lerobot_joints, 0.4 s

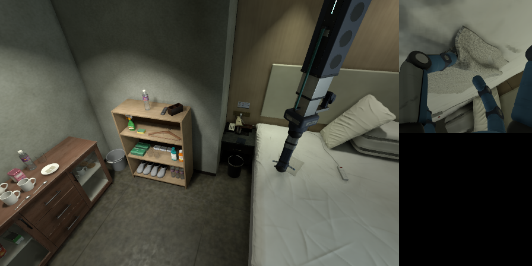R joints -33 -20 92 0 -36 -1, 258 169 30, 49 32 -81, 67 45 59, 41, tips 0 -29 147, 113 0 130, 0 28 147, -113 0 131. Torso joints 410. Base. Camera -1132 -794 1529, 29 75 -60, 93 -37 0
{"j1.pos": -33.1, "j2.pos": -19.7, "j3.pos": 91.8, "j4.pos": -0.1, "j5.pos": -35.8, "j6.pos": -0.8, "grip.pos": 27, "thumb_x.pos": 0.0, "thumb_y.pos": -28.9, "thumb_z.pos": 146.9, "index_x.pos": 113.5, "index_y.pos": 0.0, "index_z.pos": 130.3, "middle_x.pos": -0.3, "middle_y.pos": 27.7, "middle_z.pos": 146.8, "ring_x.pos": -112.5, "ring_y.pos": 0.0, "ring_z.pos": 131.1, "t1.pos": 409.6, "forward.pos": 0.0, "left.pos": 0.0, "turn_left.pos": 0.0}

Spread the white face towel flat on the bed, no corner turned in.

{"j1.pos": -33.3, "j2.pos": -22.7, "j3.pos": 87.7, "j4.pos": 0.0, "j5.pos": -18.5, "j6.pos": -0.7, "grip.pos": 28, "thumb_x.pos": 0.0, "thumb_y.pos": -30.3, "thumb_z.pos": 147.5, "index_x.pos": 115.0, "index_y.pos": 0.0, "index_z.pos": 129.6, "middle_x.pos": -0.3, "middle_y.pos": 28.0, "middle_z.pos": 146.9, "ring_x.pos": -115.1, "ring_y.pos": -0.2, "ring_z.pos": 128.6, "t1.pos": 409.6, "forward.pos": 0.1, "left.pos": 0.0, "turn_left.pos": 0.0}
